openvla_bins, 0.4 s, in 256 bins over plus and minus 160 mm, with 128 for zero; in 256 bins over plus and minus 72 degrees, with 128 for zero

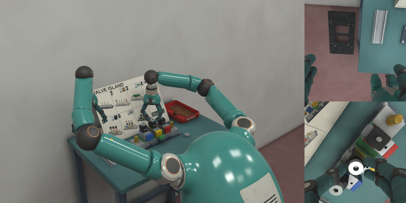R 0 90 1822, 2 90 43, 98 6 -18, 28, tips 0 -23 146, 12 22 147, -12 22 146. L -270 101 1514, 3 90 44, 79 -29 54, 126, tips 0 75 145, 12 -74 147, -12 -74 147. Base. Camera 1007, -3 -90 -44

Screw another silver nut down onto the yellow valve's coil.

128 128 128 128 131 130 34 128 131 128 128 122 128 128 122 128 128 128 128 128 128 128 255 128 128 128 128 128 128 128 128 128 128 128 128
